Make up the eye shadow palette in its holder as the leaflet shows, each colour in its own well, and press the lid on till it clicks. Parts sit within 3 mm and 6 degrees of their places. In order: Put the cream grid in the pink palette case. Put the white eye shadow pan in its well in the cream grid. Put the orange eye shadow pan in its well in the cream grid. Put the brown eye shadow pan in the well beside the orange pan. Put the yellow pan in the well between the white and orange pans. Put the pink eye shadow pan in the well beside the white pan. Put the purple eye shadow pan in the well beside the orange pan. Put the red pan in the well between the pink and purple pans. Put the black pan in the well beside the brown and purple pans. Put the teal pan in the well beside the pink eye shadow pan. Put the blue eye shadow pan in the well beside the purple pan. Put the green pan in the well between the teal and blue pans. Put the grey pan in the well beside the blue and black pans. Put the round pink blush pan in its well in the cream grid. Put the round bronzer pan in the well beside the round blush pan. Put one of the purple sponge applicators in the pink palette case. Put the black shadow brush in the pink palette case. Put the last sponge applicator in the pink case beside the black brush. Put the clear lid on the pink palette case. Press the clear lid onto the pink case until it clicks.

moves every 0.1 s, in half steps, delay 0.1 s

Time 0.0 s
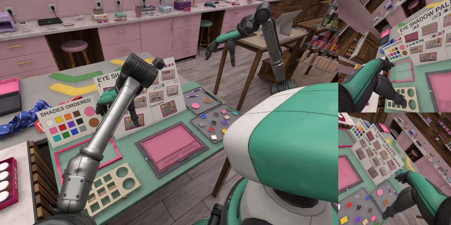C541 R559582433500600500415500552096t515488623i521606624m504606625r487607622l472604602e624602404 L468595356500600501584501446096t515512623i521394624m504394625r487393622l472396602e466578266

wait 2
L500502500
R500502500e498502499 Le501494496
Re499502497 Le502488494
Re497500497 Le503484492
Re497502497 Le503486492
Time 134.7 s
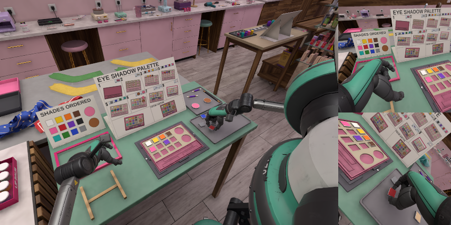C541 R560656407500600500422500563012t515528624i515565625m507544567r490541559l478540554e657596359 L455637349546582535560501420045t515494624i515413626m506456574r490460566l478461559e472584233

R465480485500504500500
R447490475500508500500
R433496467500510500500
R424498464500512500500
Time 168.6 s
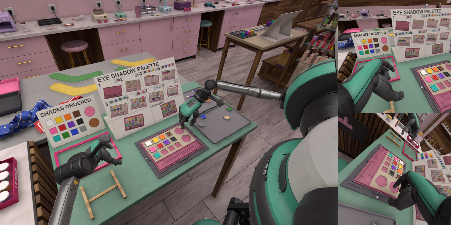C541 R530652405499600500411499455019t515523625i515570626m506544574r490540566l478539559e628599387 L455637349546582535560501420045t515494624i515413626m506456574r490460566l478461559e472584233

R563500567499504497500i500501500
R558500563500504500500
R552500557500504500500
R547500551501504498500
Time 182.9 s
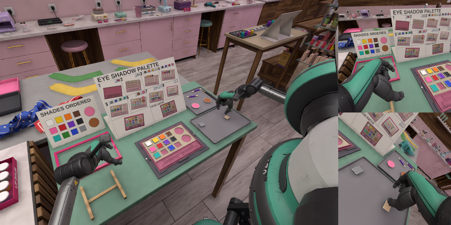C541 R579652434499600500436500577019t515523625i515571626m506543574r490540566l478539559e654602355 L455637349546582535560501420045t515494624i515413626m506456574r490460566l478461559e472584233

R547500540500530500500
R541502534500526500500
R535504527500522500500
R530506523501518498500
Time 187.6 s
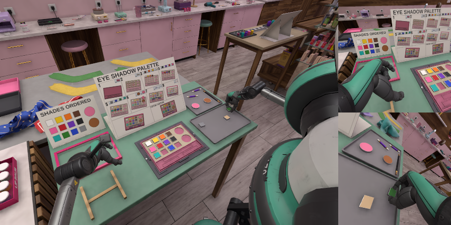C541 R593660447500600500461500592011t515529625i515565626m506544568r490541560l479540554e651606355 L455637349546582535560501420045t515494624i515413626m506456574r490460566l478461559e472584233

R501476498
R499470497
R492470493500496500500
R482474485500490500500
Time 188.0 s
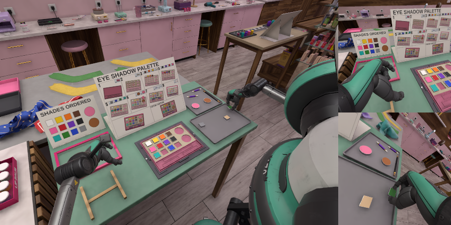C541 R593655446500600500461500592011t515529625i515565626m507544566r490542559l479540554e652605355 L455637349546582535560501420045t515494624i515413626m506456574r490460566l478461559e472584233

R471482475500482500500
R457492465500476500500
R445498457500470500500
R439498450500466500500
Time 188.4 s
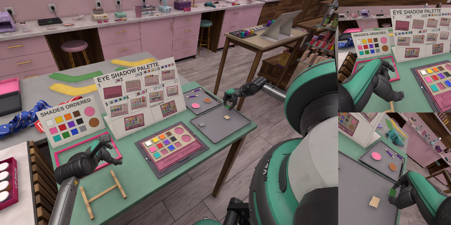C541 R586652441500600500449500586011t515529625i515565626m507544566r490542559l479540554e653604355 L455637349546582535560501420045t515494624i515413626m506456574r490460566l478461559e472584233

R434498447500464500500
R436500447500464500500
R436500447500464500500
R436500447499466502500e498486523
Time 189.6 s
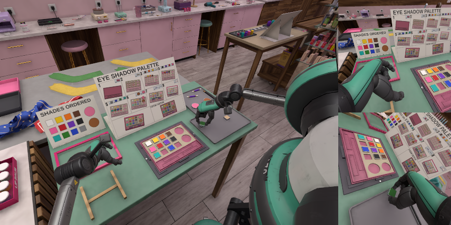C541 R548652409500600501404500529011t515529625i515565626m507544566r490542559l479540554e648598370 L455637349546582535560501420045t515494624i515413626m506456574r490460566l478461559e472584233

R435496445499466502500
R432496446499464502500
R432498446499464502500
R435500445499464502500
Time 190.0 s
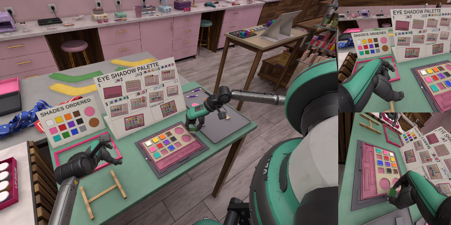C541 R532652396500600501400500500011t515529625i515565626m507544566r490542559l479540554e640598380 L455637349546582535560501420045t515494624i515413626m506456574r490460566l478461559e472584233

R435500445499466502500
R434498448499466502500
R437498452497466501500
R442498456498468499500
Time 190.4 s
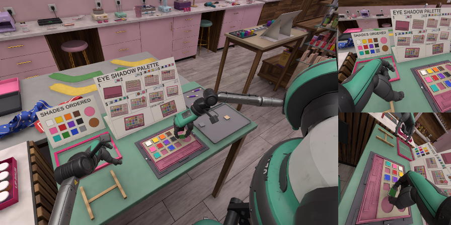C541 R521652386500600501402500479011t515529625i515565626m507544566r490542559l479540554e627602385 L455637349546582535560501420045t515494624i515413626m506456574r490460566l478461559e472584233

R447498458500472500500
R453498460499474502500
R458498464499476502500
R462498469499478502500
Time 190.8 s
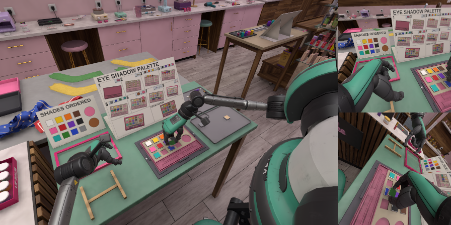C541 R509652377500600500409500459011t515529625i515565626m507544566r490542559l479540554e614608385 L455637349546582535560501420045t515494624i515413626m506456574r490460566l478461559e472584233

R469502474500482500500
R474506478500486500500
R482510485500490500500
R490514492
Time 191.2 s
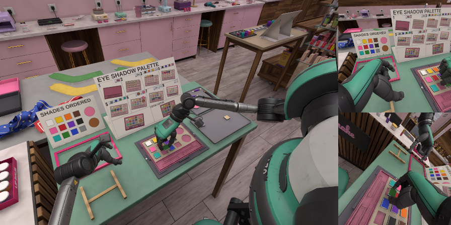C541 R502653371500600500416500446011t515529625i515565626m507544566r490542559l479540554e605611384 L455637349546582535560501420045t515494624i515413626m506456574r490460566l478461559e472584233

R495516496
R498514499
R500508500
hold
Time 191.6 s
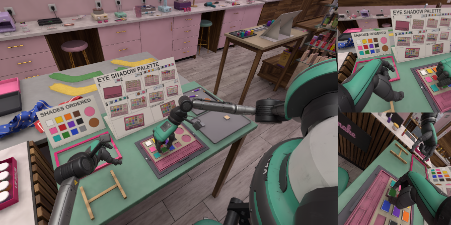C541 R501656370500600500417500445011t515529625i515565626m507544566r490542559l479540554e603612383 L455637349546582535560501420045t515494624i515413626m506456574r490460566l478461559e472584233

hold
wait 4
R500500500500496500500
R500500500500494500500
R500500500
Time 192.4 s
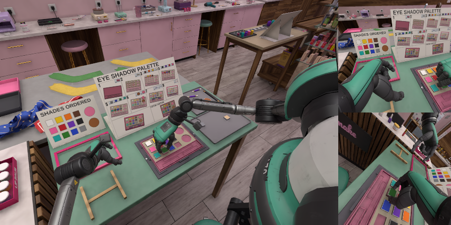C541 R501656370500600500418500443011t515529625i515565626m507544566r490542559l479540554e603612383 L455637349546582535560501420045t515494624i515413626m506456574r490460566l478461559e472584233

R500500500
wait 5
Rt500504499i501496499
Rt501500500i500499500
Rt500499500i500501500
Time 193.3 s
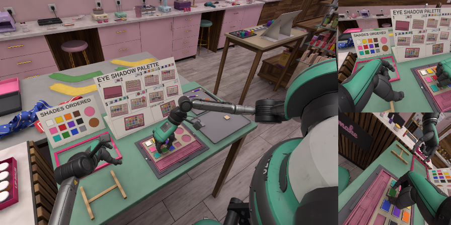C541 R501656370500600500418500443011t515529625i515565626m507544566r490542559l479540554e602612383 L455637349546582535560501420045t515494624i515413626m506456574r490460566l478461559e472584233

Rt500498500i500502500
Rt500498500i500502500
Rt500497500i500503500
Rm500500502r500500502l500500502
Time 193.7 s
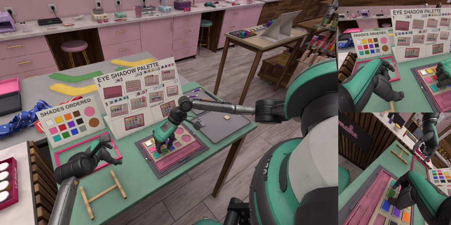C541 R501656370500600500418500443015t515526625i515568626m507544566r490542559l479540554e602612383 L455637349546582535560501420045t515494624i515413626m506456574r490460566l478461559e472584233

Rm500498504r500498503l500499503
Rm500500506r500498504l500498503
Rm500500505r500498503l500499503
Rm500501504r500500502
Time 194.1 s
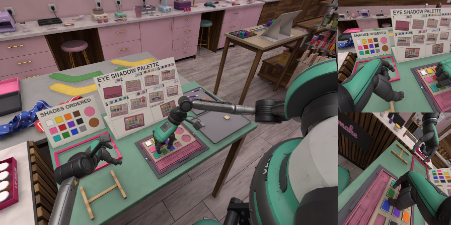C541 R501656370500600500418500443017t515524625i515570626m507543571r491540562l479539557e602612383 L455637349546582535560501420045t515494624i515413626m506456574r490460566l478461559e472584233

Rr500500502
Rl500500501
Rr500500502
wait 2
R502492501
R505486504
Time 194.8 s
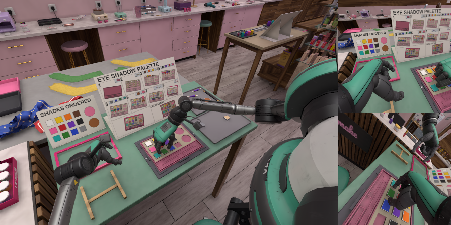C541 R501656370500600500418500443017t515524625i515570626m507543574r491540566l478539559e602612383 L455637349546582535560501420045t515494624i515413626m506456574r490460566l478461559e472584233

R513484511
R523488519500502500500
R534492529500504500500
R543496539500504500500
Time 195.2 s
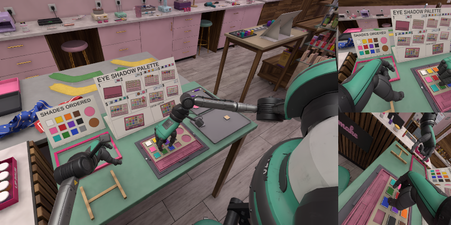C541 R503653372500600500418500443017t515524625i515570626m507543574r491540566l478539559e605610385 L455637349546582535560501420045t515494624i515413626m506456574r490460566l478461559e472584233

R553498549500504500500
R561498556500506500500
R565500562500506500500
R564500564500506500500t500499500e557468506
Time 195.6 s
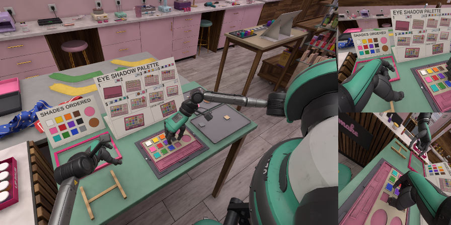C541 R514653382500600500416500446017t515524625i515570626m507543574r491540566l478539559e616605387 L455637349546582535560501420045t515494624i515413626m506456574r490460566l478461559e472584233

R565498562500506500500
R567496560500506500500i500501500
R567496560501506498500
R568498559501506498500t500499500
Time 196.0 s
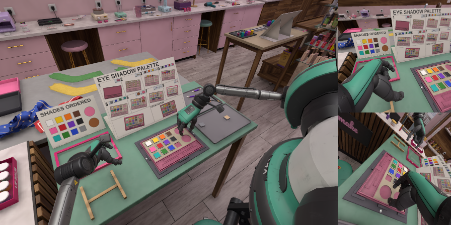C541 R527652395499600500413499450018t515523625i515570626m507543574r491540566l478539559e628597388 L455637349546582535560501420045t515494624i515413626m506456574r490460566l478461559e472584233

R563500557501506498500
R556500552498506499500
R550500545498504499500
R545500540501504498500
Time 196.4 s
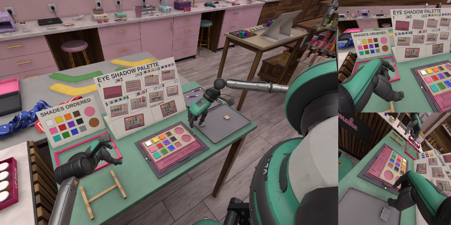C541 R539652405499600500412499453019t515523625i515571626m507543574r491540566l478539559e636590388 L455637349546582535560501420045t515494624i515413626m506456574r490460566l478461559e472584233

R538504531
R530510523501502498500
R518516515
R508522507
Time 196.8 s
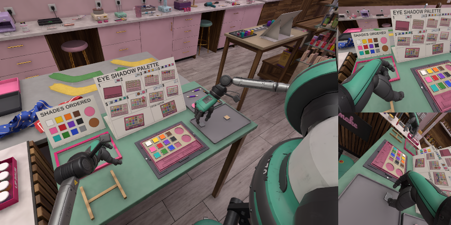C541 R548653414499600500410500456020t515523625i515571626m507543574r491540566l478539559e640589386 L455637349546582535560501420045t515494624i515413626m506456574r490460566l478461559e472584233

R501520503
R499514502
R499508502
hold
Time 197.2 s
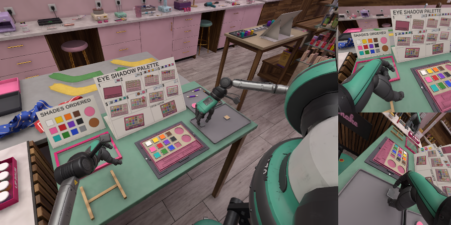C541 R549657415500600500410500456020t515523625i515571626m507543574r491540566l478539559e639591386 L455637349546582535560501420045t515494624i515413626m506456574r490460566l478461559e472584233

hold
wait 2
R500500500500502500500
R499502502500504500500
R497504501500504500500
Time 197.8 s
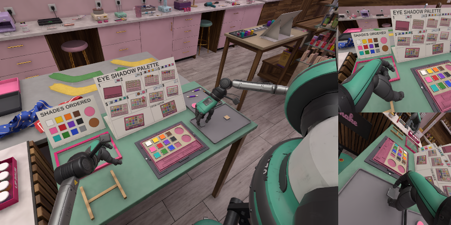C541 R549658415500600500410500457020t515523625i515571626m507543574r491540566l478539559e639591385 L455637349546582535560501420045t515494624i515413626m506456574r490460566l478461559e472584233

R497504501
R497506501500502500500
R499508502
R500508500
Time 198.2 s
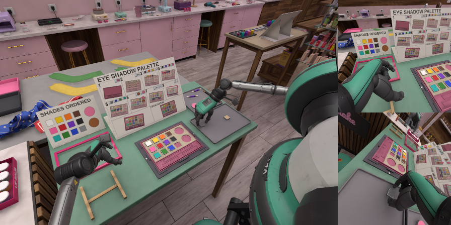C541 R549659415500600500409500458020t515523625i515571626m507543574r491540566l478539559e638592385 L455637349546582535560501420045t515494624i515413626m506456574r490460566l478461559e472584233

R500508500
R498508499
R500508500
R500498500
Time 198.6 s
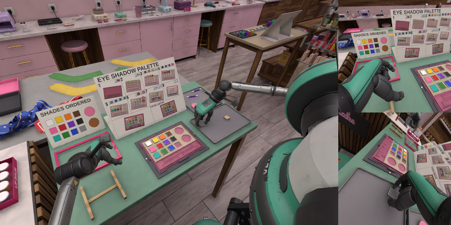C541 R548660415500600500409500458019t515523625i515570626m507543574r491540566l478539559e638592385 L455637349546582535560501420045t515494624i515413626m506456574r490460566l478461559e472584233

R502498501i499502500
hold
hold
hold
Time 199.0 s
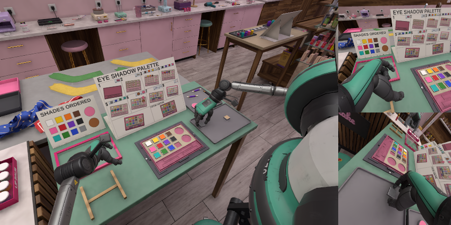C541 R549660415500600500409500458020t515523625i515571626m507543574r491540566l478539559e638592385 L455637349546582535560501420045t515494624i515413626m506456574r490460566l478461559e472584233

hold
Rt500506500i500493500
hold
Rt500506500i501493500
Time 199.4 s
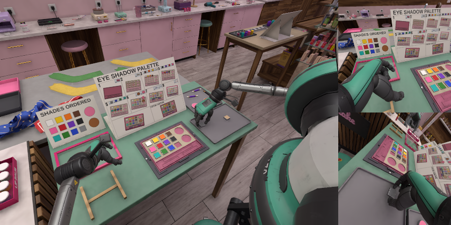C541 R549660415500600500409500458018t515524625i515570626m507543574r491540566l478539559e638592385 L455637349546582535560501420045t515494624i515413626m506456574r490460566l478461559e472584233

Rt500505500i501493500
Rt500504499i501494499
Rt501506498i501492498m500500497r500501498l501501498
Rr500500497
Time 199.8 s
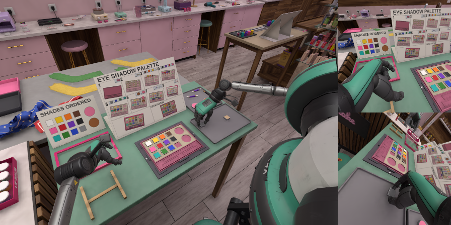C541 R549660415500600500409500458012t515527625i515564626m507543574r491540566l478539559e638592385 L455637349546582535560501420045t515494624i515413626m506456574r490460566l478461559e472584233

Rt501507498i501495498m500500497l501501497
Rm500500497r500500497
Rm500500497r500500497l500500498
hold
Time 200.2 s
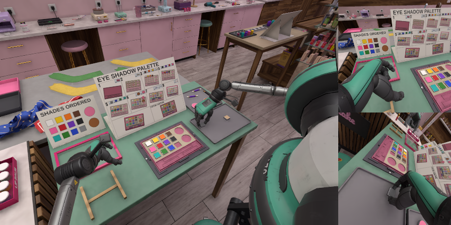C541 R549660415500600500409500458011t515528624i516565626m507544569r491540562l479540556e638592385 L455637349546582535560501420045t515494624i515413626m506456574r490460566l478461559e472584233

R498496499t500506499i500494499m500500498r499501498l500501498
R498492499
R500482500
R501474498
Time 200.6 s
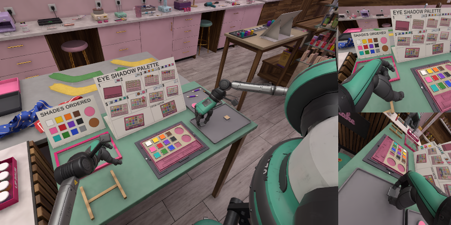C541 R548659415500600500409500458011t515528624i515565626m507544567r490541560l479541554e638592385 L455637349546582535560501420045t515494624i515413626m506456574r490460566l478461559e472584233

R496470494
R490472488
R480480478500496500500
R468488465500494500500m500501499r500501499
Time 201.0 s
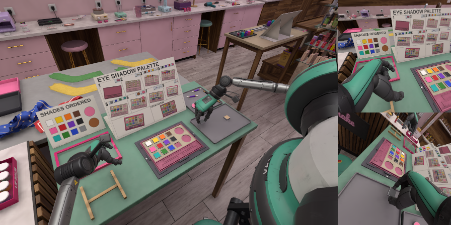C541 R547653414500600500409500458011t515528624i515565626m507544567r490541560l479541554e639590386 L455637349546582535560501420045t515494624i515413626m506456574r490460566l478461559e472584233

R457496453500494500500
R448498445500494500500
R443498439499492502500
R443498439499492502500
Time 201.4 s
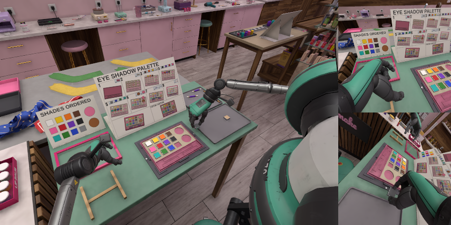C541 R539652405500600500411501455012t515528624i515565626m507545566r490541559l479541554e636591388 L455637349546582535560501420045t515494624i515413626m506456574r490460566l478461559e472584233

R447498441499492502500
R450496444500494500500
R454496450500494500500
R457496455499494502500
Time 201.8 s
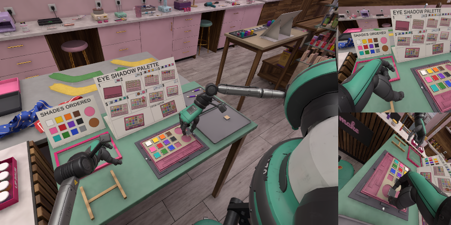C541 R527652392500600500414500449012t515528624i515565626m507545566r490541559l479541554e628596389 L455637349546582535560501420045t515494624i515413626m506456574r490460566l478461559e472584233

R459498460499494502500
R464498466
R468500471500496500500
R475504476
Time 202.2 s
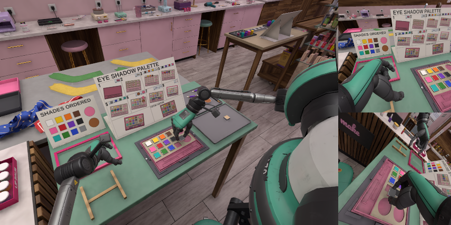C541 R519652384500600500416500446012t515528624i515565626m507545566r490541559l479541554e621601388 L455637349546582535560501420045t515494624i515413626m506456574r490460566l478461559e472584233

R485510482
R493514489500498500500
R497514497
R500512500
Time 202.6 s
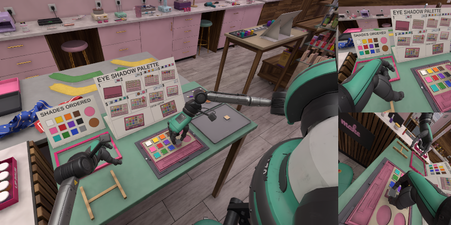C541 R516654380500600500417500445012t515528624i515565626m507545566r490541559l479541554e617604387 L455637349546582535560501420045t515494624i515413626m506456574r490460566l478461559e472584233

R502508501
R500504500
hold
hold
